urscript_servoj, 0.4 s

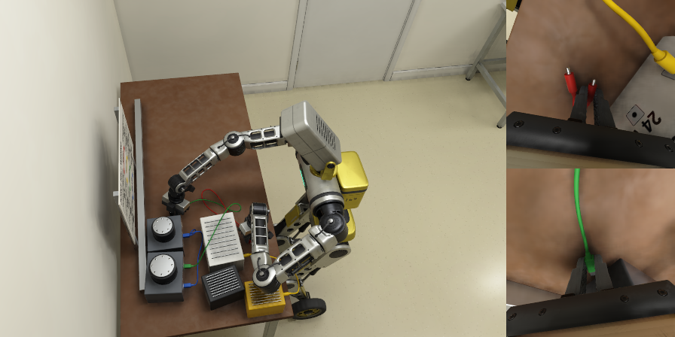R joints 79 8 -97 39 -85 62 -22, 626 -77 14, 17 20 -97, -77 63 0, 14. L joints 68 27 -95 123 -123 94 29, 318 68 16, 16 8 -98, 91 37 18, 12. Torso joints 409. Base. Camera 508 894 1704, -13 -57 -81, -99 16 5
servoj([1.3799, 0.1445, -1.6899, 0.6725, -1.4772, 1.0858, -0.3818]) # right
rq_move(222) # right
servoj([1.1870, 0.4671, -1.6602, 2.1427, -2.1467, 1.6436, 0.5089]) # left
rq_move(228) # left
set_torso([0.409])
set_base([0.000, 0.000, 0.0000])

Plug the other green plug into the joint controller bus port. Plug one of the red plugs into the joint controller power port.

servoj([1.3874, 0.1570, -1.6917, 0.6925, -1.4799, 1.0899, -0.3710]) # right
rq_move(255) # right
servoj([1.2043, 0.4614, -1.6406, 2.1602, -2.1183, 1.6673, 0.5199]) # left
rq_move(255) # left
set_base([0.000, 0.000, -0.0001])
